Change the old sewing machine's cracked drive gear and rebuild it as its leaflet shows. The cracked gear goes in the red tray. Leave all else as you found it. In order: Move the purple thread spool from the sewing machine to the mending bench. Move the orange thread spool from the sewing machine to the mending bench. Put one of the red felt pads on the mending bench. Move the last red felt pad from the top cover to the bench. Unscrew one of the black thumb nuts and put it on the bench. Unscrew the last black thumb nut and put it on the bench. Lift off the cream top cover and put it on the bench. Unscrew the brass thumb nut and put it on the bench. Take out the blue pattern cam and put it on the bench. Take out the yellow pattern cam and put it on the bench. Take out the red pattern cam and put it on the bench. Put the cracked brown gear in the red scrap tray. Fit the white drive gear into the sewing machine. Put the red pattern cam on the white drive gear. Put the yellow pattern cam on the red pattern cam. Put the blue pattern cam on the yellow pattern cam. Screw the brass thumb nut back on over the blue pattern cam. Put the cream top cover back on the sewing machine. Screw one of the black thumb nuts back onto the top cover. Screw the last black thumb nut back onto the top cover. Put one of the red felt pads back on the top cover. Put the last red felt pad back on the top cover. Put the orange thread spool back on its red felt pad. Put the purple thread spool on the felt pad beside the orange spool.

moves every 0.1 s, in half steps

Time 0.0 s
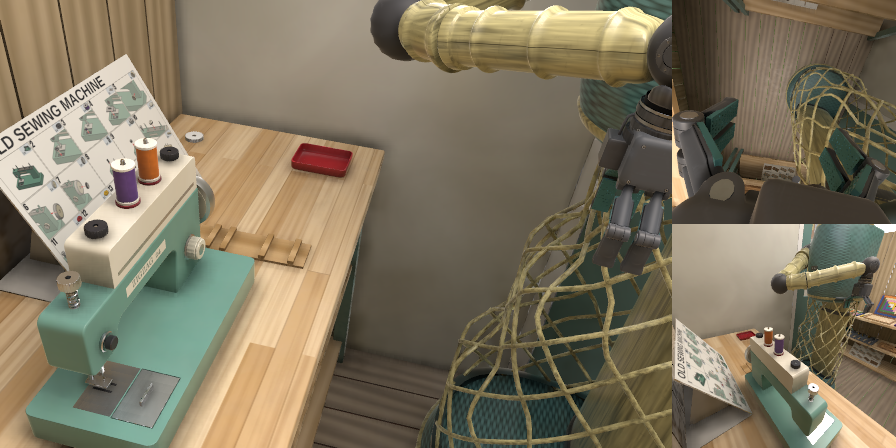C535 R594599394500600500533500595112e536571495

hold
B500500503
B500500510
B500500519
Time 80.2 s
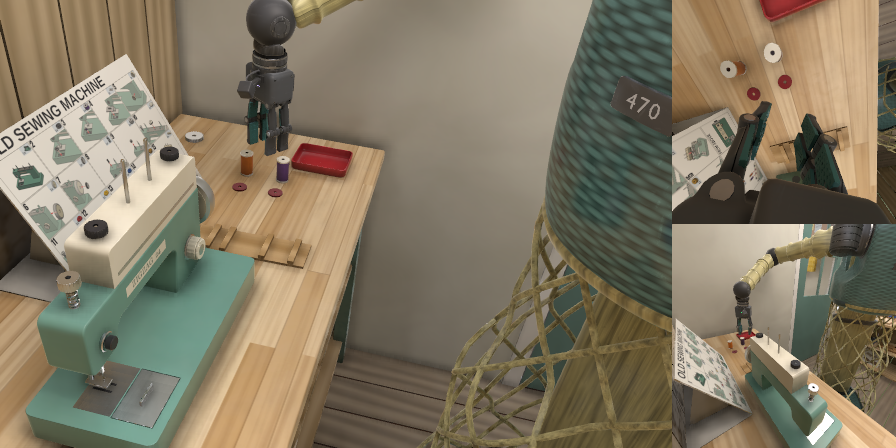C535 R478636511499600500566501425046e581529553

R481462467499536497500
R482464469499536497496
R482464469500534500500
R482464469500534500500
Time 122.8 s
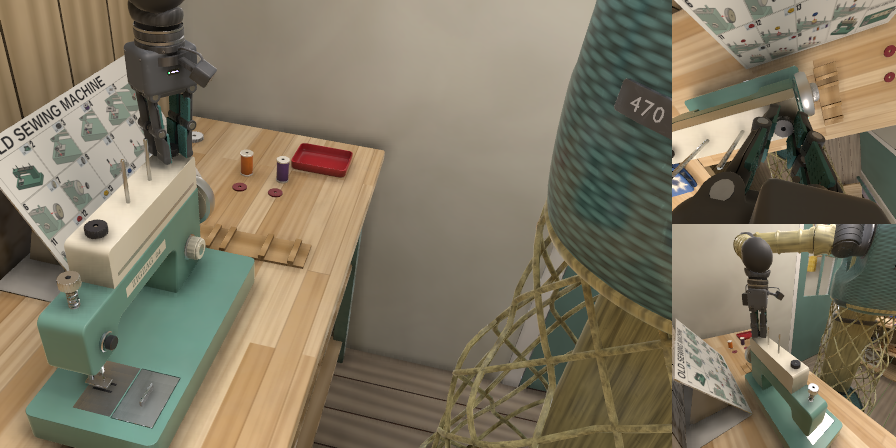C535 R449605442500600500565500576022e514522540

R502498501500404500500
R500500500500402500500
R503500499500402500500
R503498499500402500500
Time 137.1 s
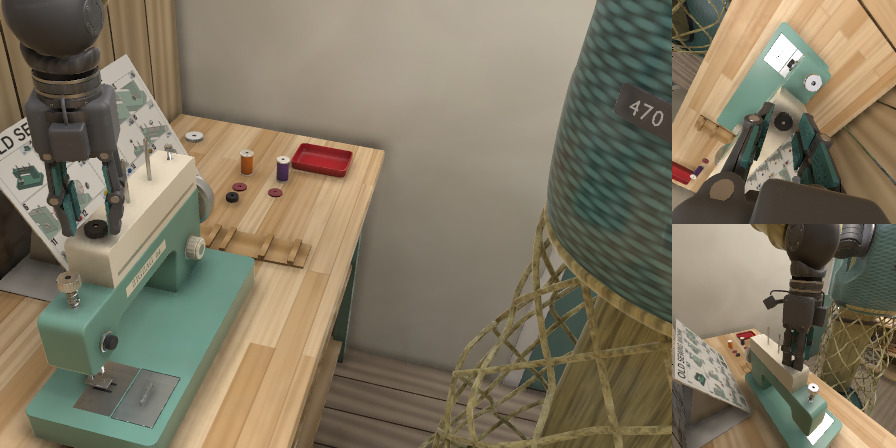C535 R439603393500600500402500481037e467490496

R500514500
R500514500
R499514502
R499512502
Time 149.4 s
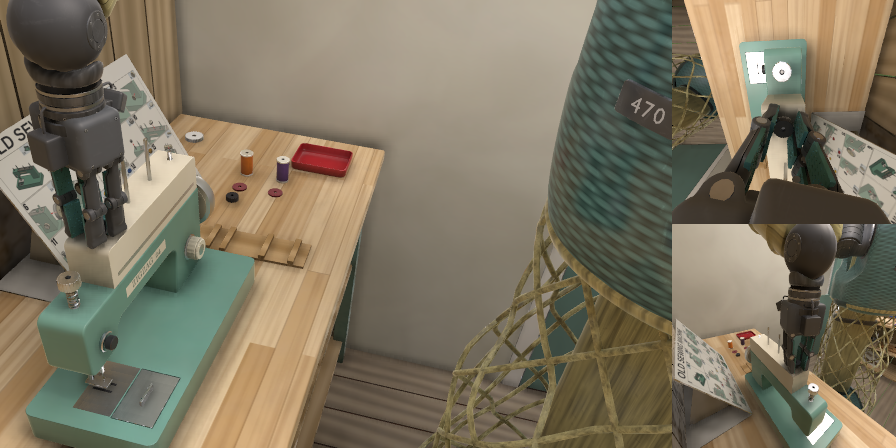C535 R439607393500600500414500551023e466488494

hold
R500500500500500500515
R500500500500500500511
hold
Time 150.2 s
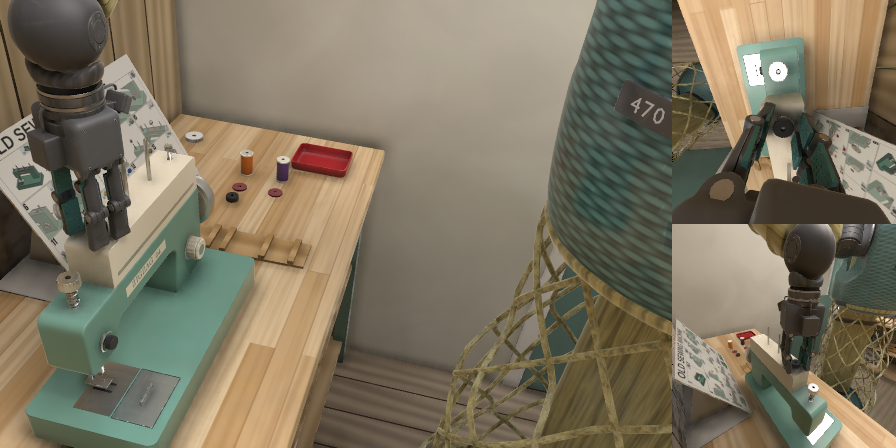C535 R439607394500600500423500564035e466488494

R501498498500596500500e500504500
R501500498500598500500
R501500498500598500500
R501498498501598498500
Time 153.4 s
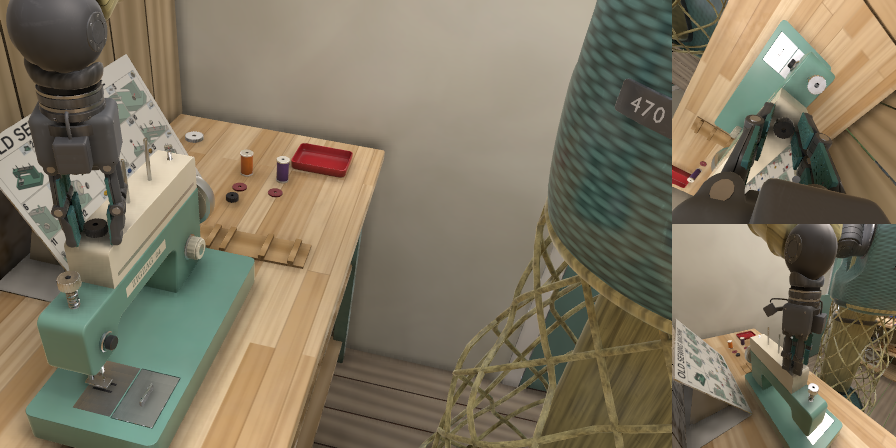C535 R439607393500600500402500481035e466490495

R500498500500500500477
hold
hold
hold
hold
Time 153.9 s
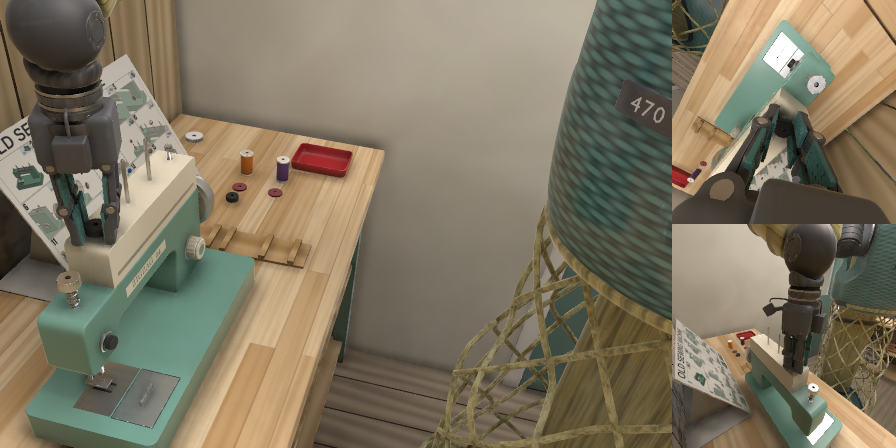C535 R439607393501600500402501481023e466490495

hold
R503498499499458502500e501504503
R502498501499416502500
R502498501500402500500
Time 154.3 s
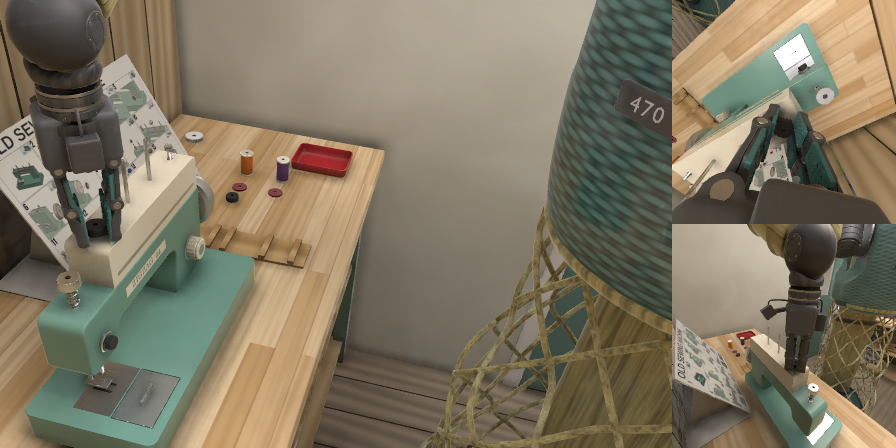C535 R439607393500600500418500443023e466490495

R502498501500402500500
R500498500500402500500e501504503
R500498500500402500500
R500498500500400500500
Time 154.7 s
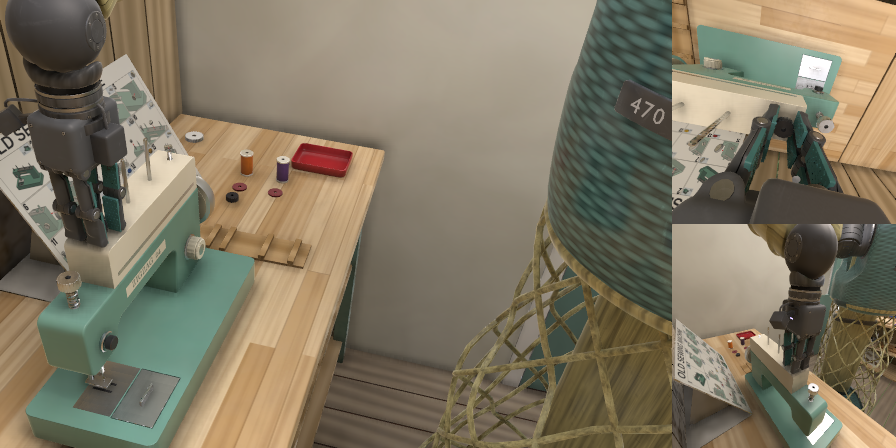C535 R439607393500600500479500402023e466490495

R502498501500402500500
R500498500500402500500
R500498500500402500500
R500498500498402499500
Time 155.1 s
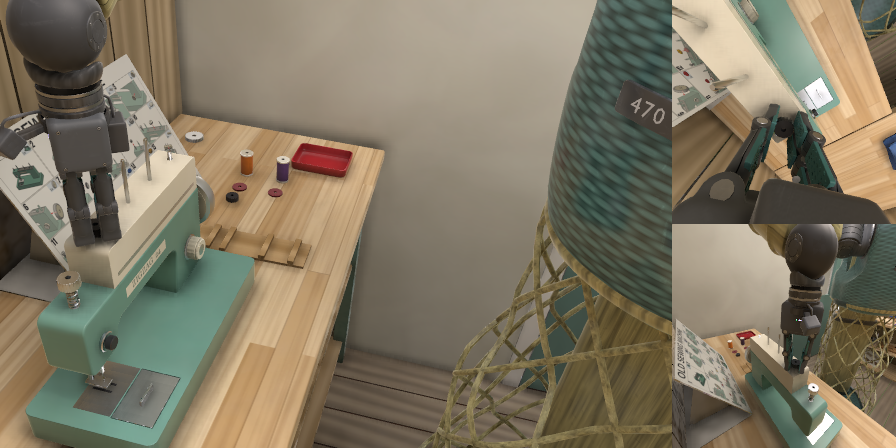C535 R439607393500600500552500414023e466489494

R502498501500402500500e502504505
R502498501500402500500
R502500501500402500500
R500500500500400500500
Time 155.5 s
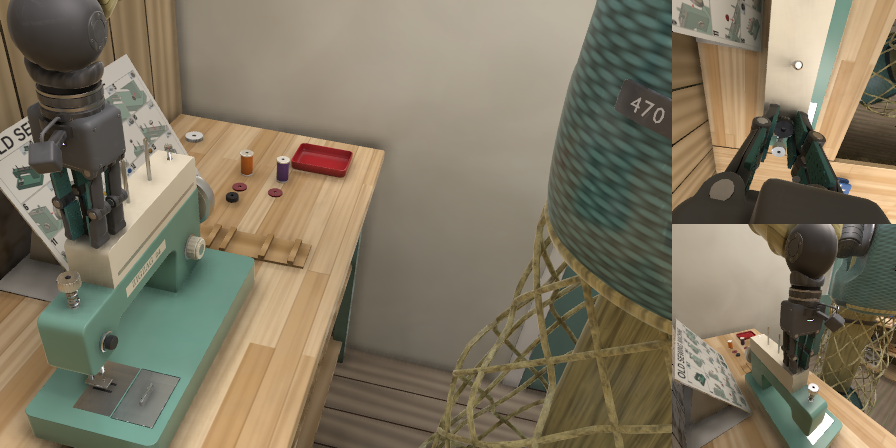C535 R439607393500600500596500473022e466489494

R500500500500402500500
R500500500500402500500e501502503
R500500500501402498500
R500498500500402500500
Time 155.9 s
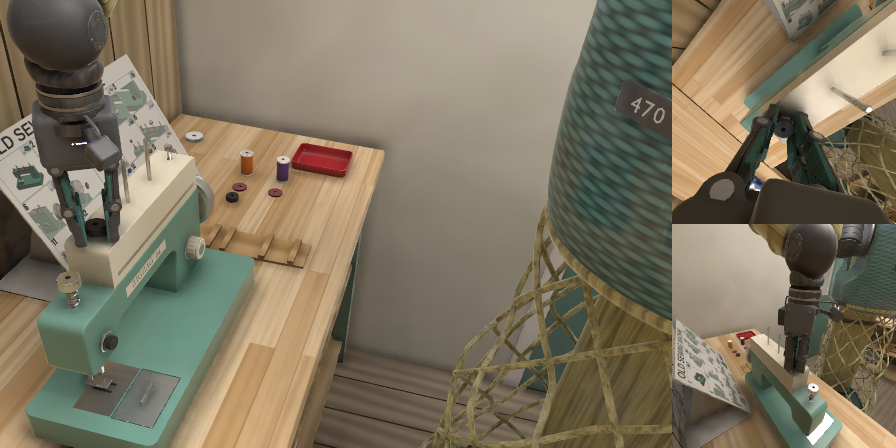C535 R439607393500600500589500546022e466489494

R500498500500402500500
R500500500500402500500
R500500500500402500500e500502500
R500500500500402500500
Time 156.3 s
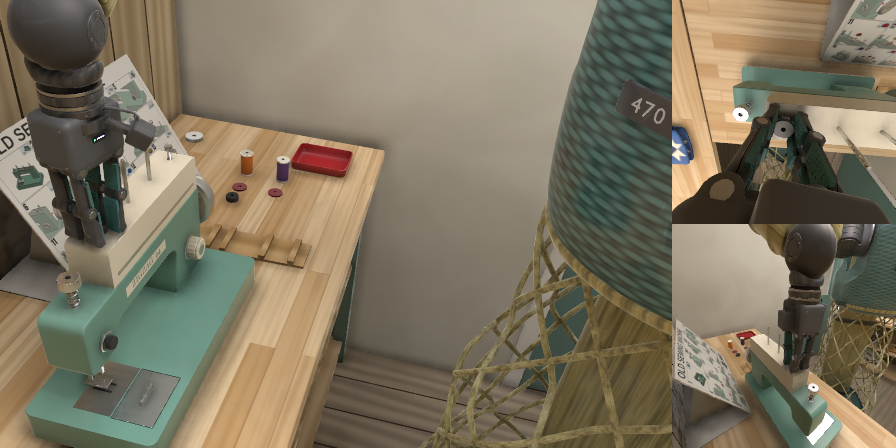C535 R439606393500600500533500595022e466488494

R500500500500402500500
R500500500502402501500
R500500500500402500500e500502500
R500500500500402500500
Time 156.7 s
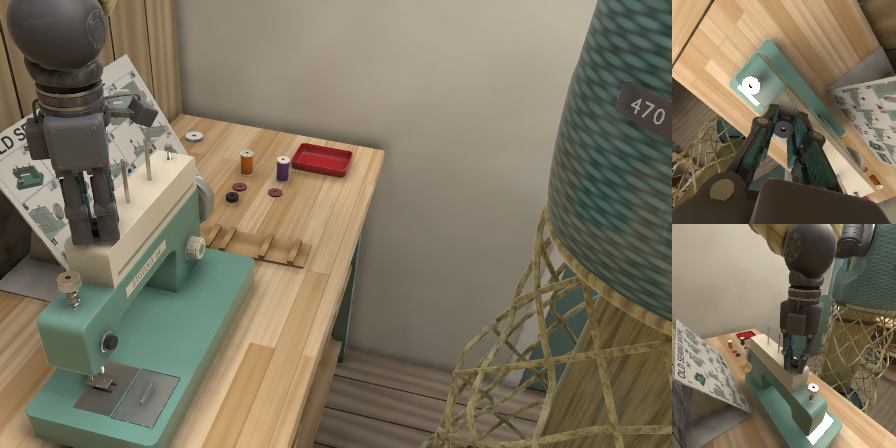C535 R439606393500600500459500591022e466488494

R500500500502402501500
R500500500500402500500
R500500500500428500500
R500500500500468500500
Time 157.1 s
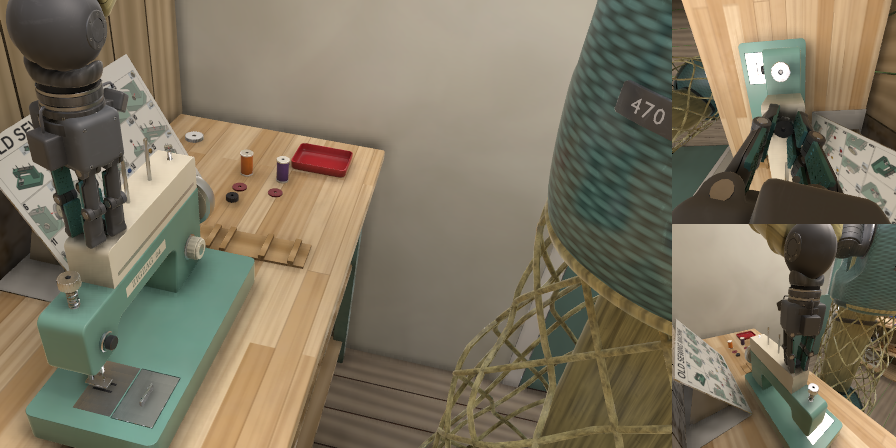C535 R439606393500600500415500552022e466487493

hold
hold
R500500500500500500515
R500500500500500500512
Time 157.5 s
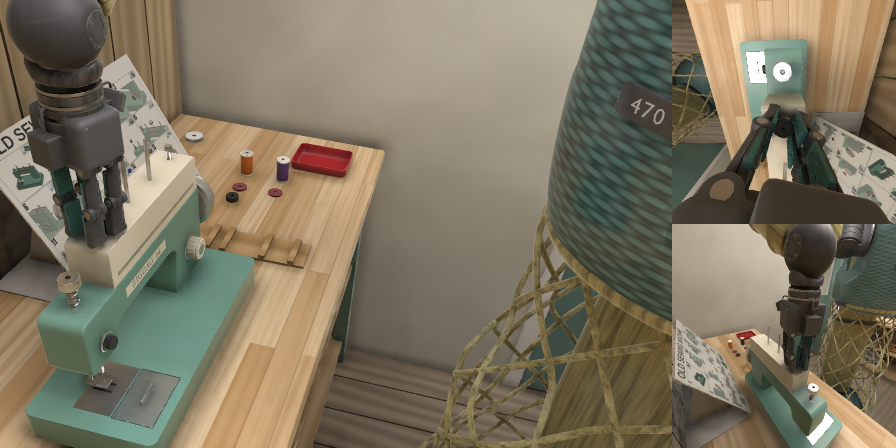C535 R439607393500600500414500551031e466487493

hold
hold
R503498499502510501500
R503498499502546501500e499506502
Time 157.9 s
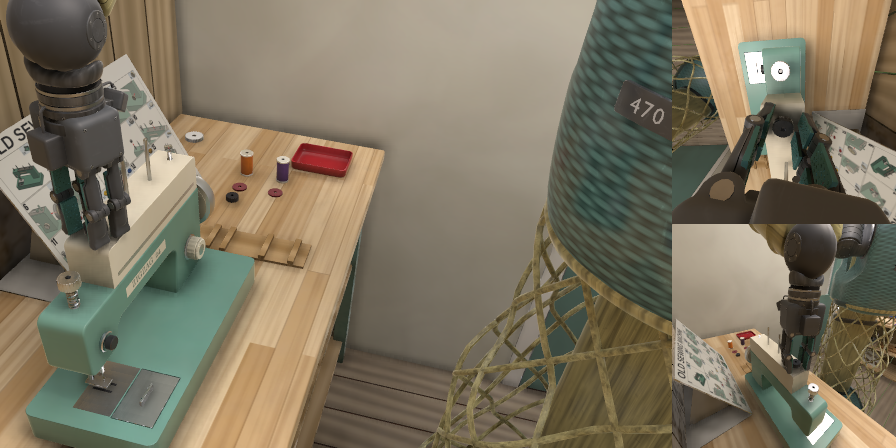C535 R439606394500600500418500558035e466487493

R501500498500582500500
R501500498500596500500
R501500498500598500500
R501500498500598500500
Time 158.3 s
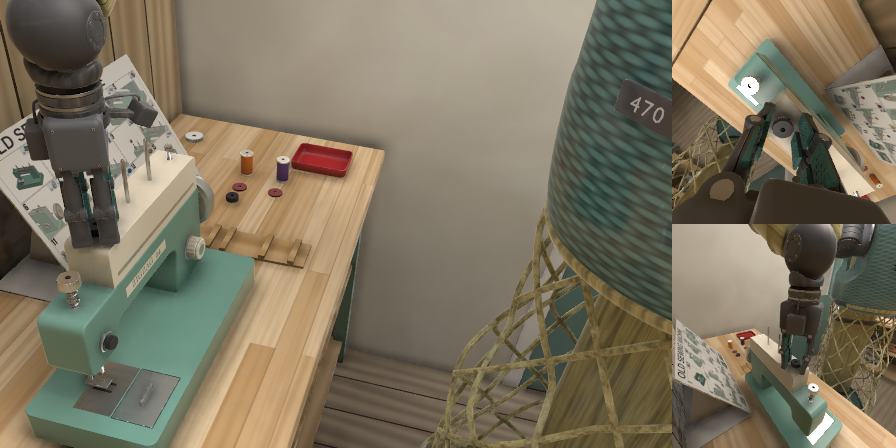C535 R439607394500600500478500598035e465488493

R501498498500598500500e502506505
R500498500500598500500
R500500500500598500500
R501500498500596500500
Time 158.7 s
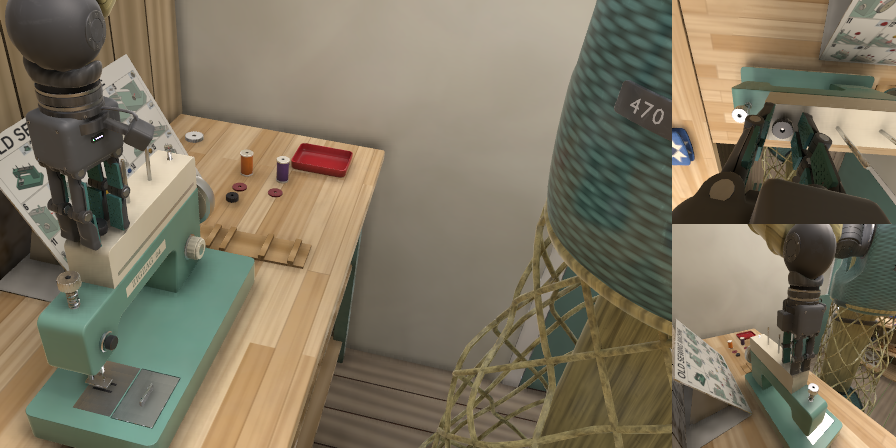C535 R439607394500600500551500586035e466489494

R503500499500598500500
R503498499502598501500e500504504
R503498499502598501500
R500500500500598500500
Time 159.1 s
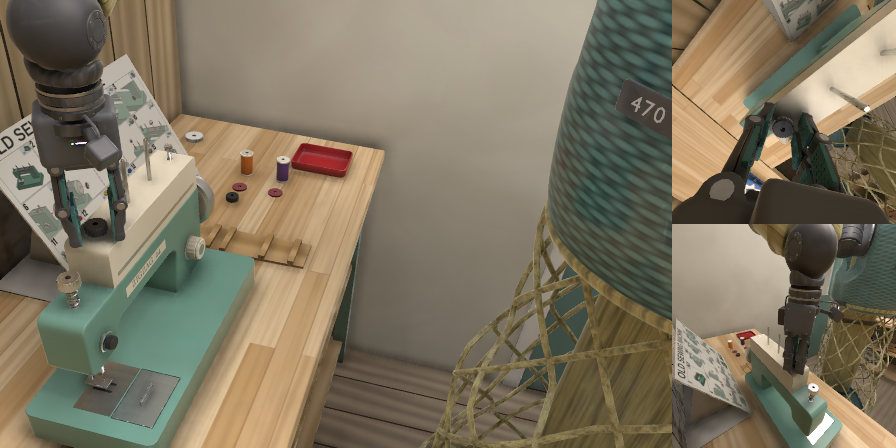C535 R439606394500600500596500528035e466489494

R500502500500598500500
R501500498500598500500
R503498499500596500500e500506504
R503498499500596500500
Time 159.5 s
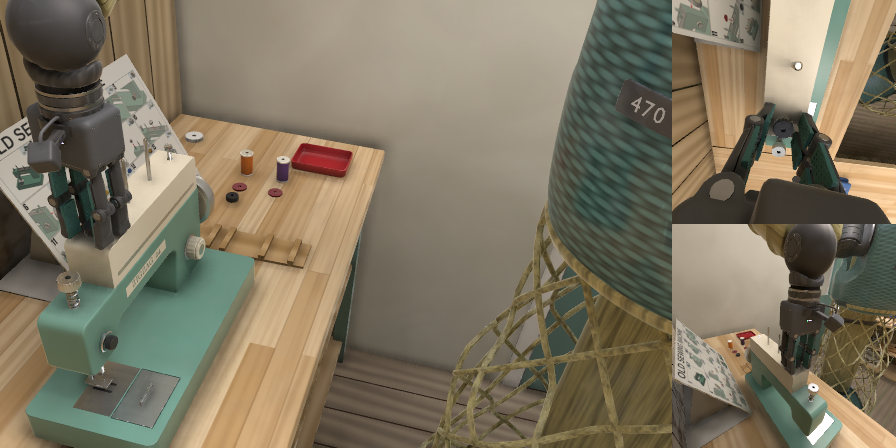C535 R439607394501600500589499455035e466489494

R500500500500598500500
R500498500502600501500
R501498498502598501500
R501498498499598502500e502506505
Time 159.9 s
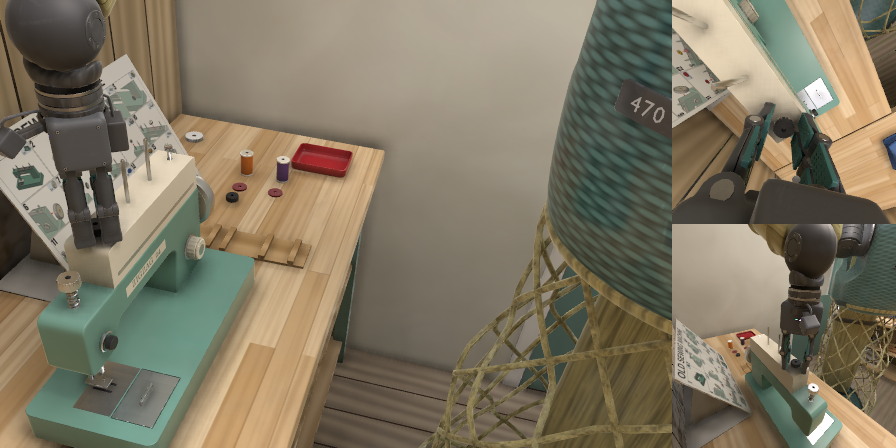C535 R439606393500600500534500406035e466489494

R500500500499598502500
R502500501500598500500
R501498498500598500500
R501500496500598500500
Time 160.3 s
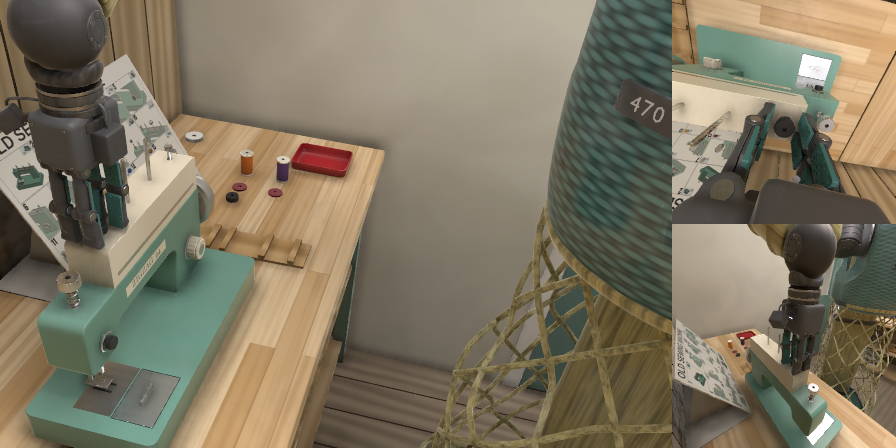C535 R439606394500600500461500408035e466490495

R501500498500598500500e499506502
R502500501500598500500
R502498501500598500500
R501498498500598500500
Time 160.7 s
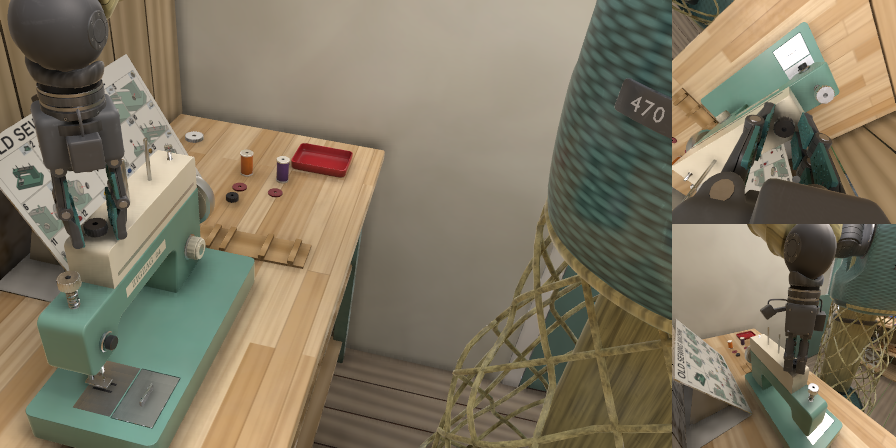C535 R439607394500600500408500460035e466490495

R501498498500568500500
hold
R501500498500504500500
R501500498
